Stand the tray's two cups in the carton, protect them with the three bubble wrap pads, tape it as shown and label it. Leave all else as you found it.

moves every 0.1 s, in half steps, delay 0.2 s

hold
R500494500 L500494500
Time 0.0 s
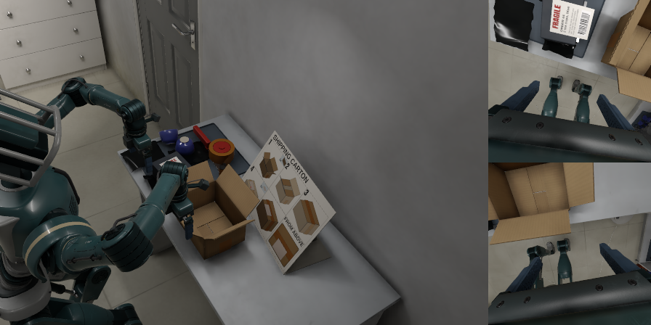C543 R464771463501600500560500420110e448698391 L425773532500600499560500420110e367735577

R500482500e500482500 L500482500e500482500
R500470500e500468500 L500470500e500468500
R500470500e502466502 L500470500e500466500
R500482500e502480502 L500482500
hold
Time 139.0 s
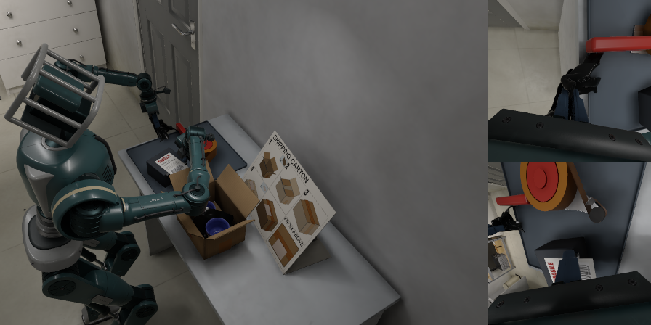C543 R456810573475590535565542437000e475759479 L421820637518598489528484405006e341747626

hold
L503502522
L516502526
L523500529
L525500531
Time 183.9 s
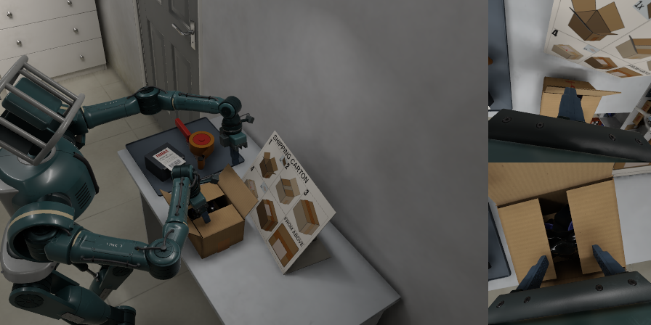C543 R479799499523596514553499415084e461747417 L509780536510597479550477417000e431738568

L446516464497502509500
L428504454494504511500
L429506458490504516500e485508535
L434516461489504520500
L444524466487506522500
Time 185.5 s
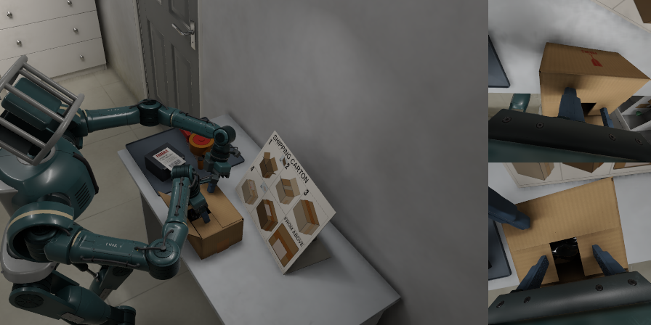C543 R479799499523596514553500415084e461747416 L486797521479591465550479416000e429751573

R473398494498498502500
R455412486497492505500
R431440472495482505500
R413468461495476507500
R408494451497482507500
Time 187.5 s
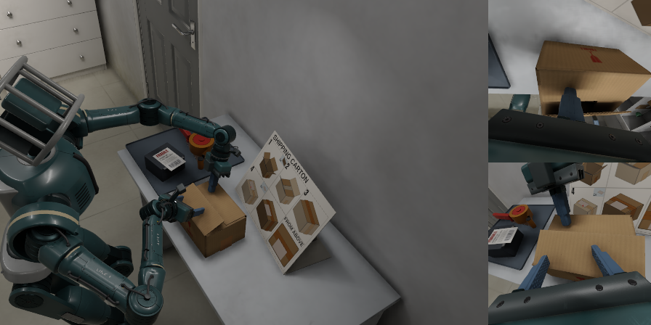C543 R473795505549553569582499443080e449766392 L486797522480592465551479416000e429750573

R537510529
R532510522e513492522
R520510513
R507508503
hold
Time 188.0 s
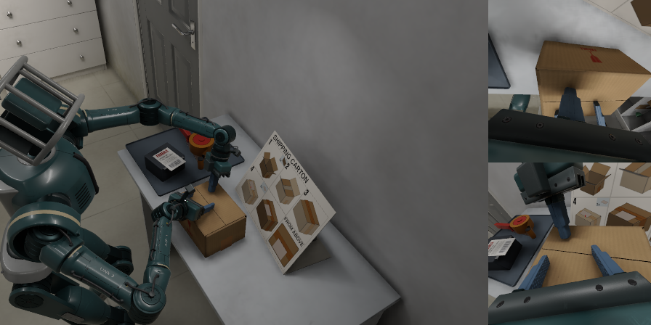C543 R481797513549548572583500444080e452767397 L486797522480592465551479416000e429750573

hold
L497466509
L489424520
L479414546501500496500
L466438570503500493500
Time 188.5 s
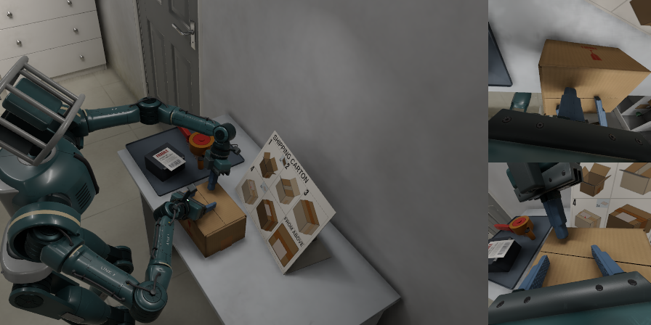C543 R481797513549548572583500444080e452767397 L485790523480592465551479416000e428747575

L457470589505500491500e444484581
L452496598506500489500e436492583
L450510601506500489500e427500580
L450514601507502491500
L450512601507502491500
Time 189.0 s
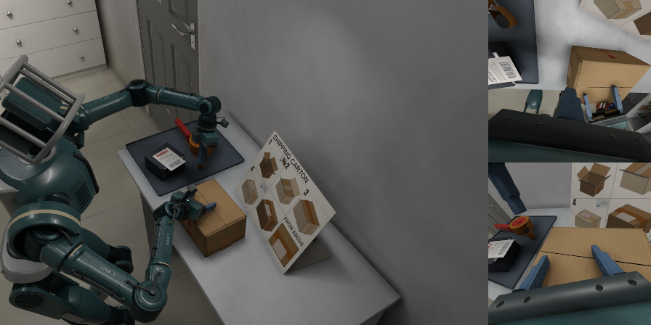C543 R481797513549548573583500444080e452767397 L474783546489595470549479415000e413744595

L452510600507500491500
L452512600507500491500
L453512602507500491500
L453512602506500489500e413496537
L453512602506500489500e412492532
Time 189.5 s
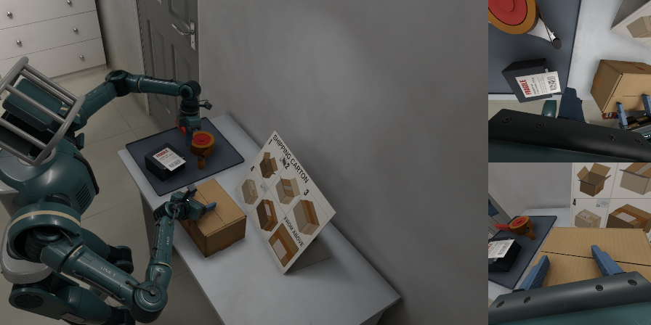C543 R481797513549548572583500444080e452767397 L460786573498597476546480414000e391745610

L453512602509502491500
L453514602509502491500
L452514600506500489500
L452512600506500489500
L453510602507500491500
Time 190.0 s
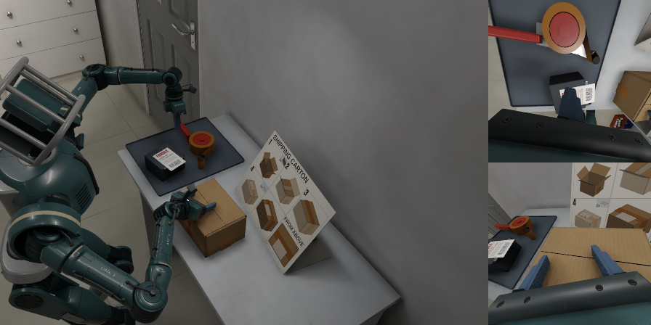C543 R481797513549548572583500444080e452767397 L447789601508598482544480412000e368745616

L453512602509500491500
L454520600507500491500
L456528598507502491500
L463546591505504495500
L468564584506506499500
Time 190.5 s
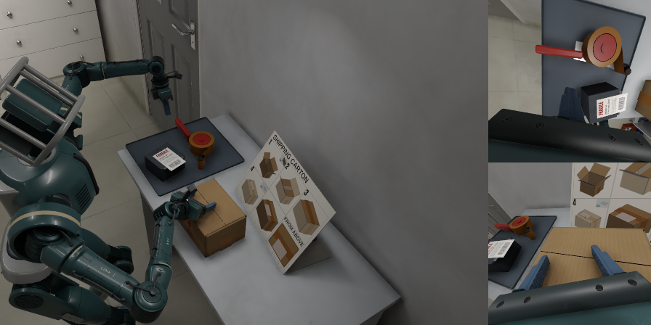C543 R481797513549548572583500444080e452767397 L434793628517598488541482411000e352744616

L476582570505508503500
L482590557505508503500
L491580534503506504500
L498568516
L503560506e518506501
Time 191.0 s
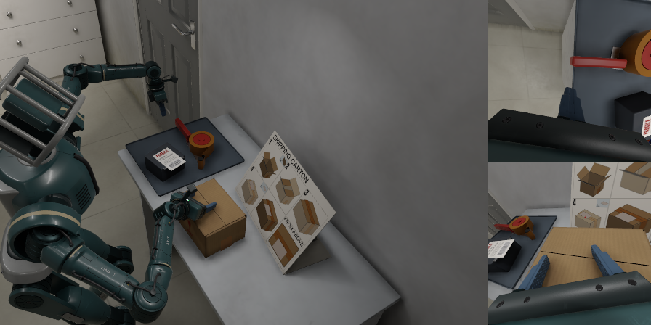C543 R481797513549548572583500444080e452767397 L428814645515598490536485408000e354746616

L504556499
L507546493
L510538486
L513520482
L516506475
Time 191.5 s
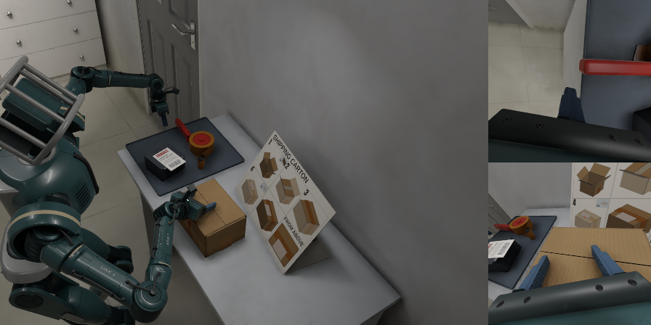C543 R481797513549548572583500444080e452767397 L429827644514598490536485408000e359749616

L518500473
L518500473
L525500462
L530500455
L532500447
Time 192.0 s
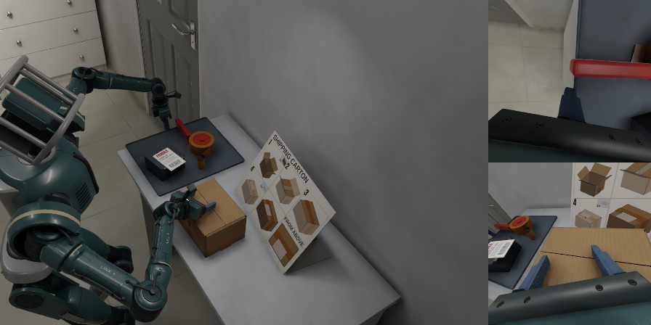C543 R481797513549548572583500444080e452767397 L432828640513599493538488408000e359749616

L527500453
L519500467
hold
L511500482
hold
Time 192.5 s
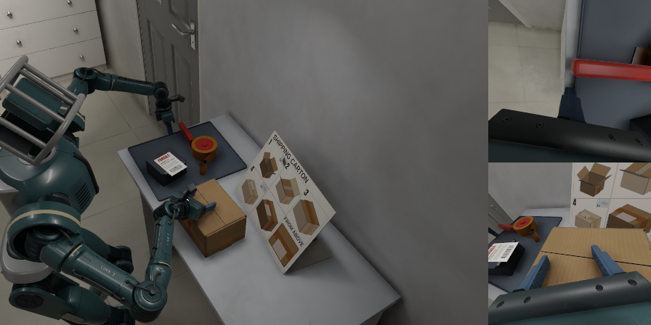C543 R481797513549548572583500444080e452767397 L436828634514599492537488408000e361750616

L508494485496504499540
L503466491497508496540
L497430496499516494540
L504394497502530490539
L503396506504542489500
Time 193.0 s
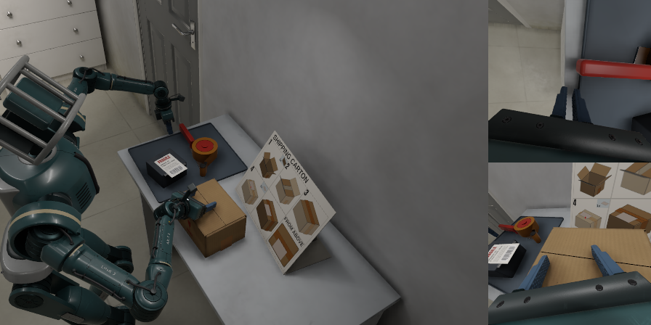C543 R481797513549548572583500444080e452767397 L436821634515598492531487406022e358748616

L519412503504558485500
L532432497502570484500
L539452492502576484500
L541466492500576484500
L541470492500576484500e548498499
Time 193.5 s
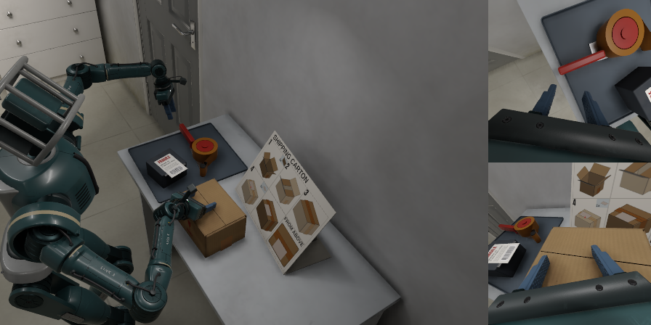C543 R481797513549548572583500444080e452767397 L441800634522596484476490403051e358745616

L539470492502576484500
L537470492502572484500
L533476493502566486500
L524484496501544492500
L510492499501522496500
